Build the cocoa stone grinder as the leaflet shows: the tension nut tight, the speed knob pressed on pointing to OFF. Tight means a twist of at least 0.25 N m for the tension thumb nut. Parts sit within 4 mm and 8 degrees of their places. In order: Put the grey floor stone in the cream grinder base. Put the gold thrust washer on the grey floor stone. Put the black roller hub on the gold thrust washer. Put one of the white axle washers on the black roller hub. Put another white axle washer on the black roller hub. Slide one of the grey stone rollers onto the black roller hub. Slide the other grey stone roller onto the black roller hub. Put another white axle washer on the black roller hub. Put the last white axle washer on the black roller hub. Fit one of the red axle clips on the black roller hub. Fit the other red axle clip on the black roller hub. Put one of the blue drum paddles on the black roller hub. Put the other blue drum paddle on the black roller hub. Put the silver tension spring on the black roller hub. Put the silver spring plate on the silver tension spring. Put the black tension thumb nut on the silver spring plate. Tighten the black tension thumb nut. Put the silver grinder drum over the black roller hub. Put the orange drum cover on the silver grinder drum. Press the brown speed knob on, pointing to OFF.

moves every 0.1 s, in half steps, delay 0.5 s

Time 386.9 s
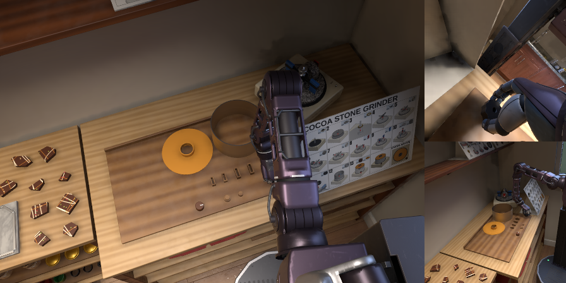C562 R534775357500600500532500405033t513516604i520561606m505562605r492534551l482533546e531666372

R496498499t502516496i499493498r499501499l500501499
R487488509500510500500
R477478519500522500500
R469466527500532500500
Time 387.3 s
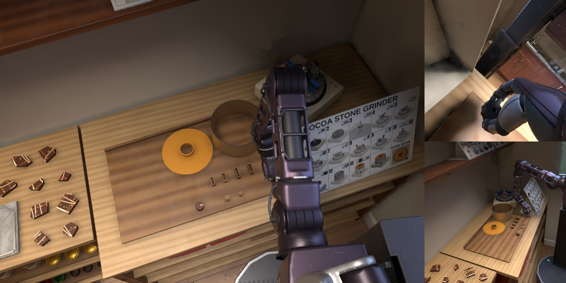C562 R534770357500600500532500405033t513516604i520561606m505562605r492534548l482534544e532661370

R463460532500538500500
R461458536502538500500
R460458538502540500500t501518496i499491498m499490497r500501499
R460460540500540500500t501516497i499492499m499491497l500501500
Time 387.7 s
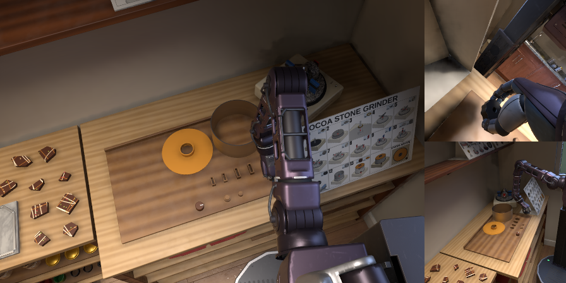C562 R533769358500600500527500404033t513516604i520561605m505562605r491535547l482534543e533660370

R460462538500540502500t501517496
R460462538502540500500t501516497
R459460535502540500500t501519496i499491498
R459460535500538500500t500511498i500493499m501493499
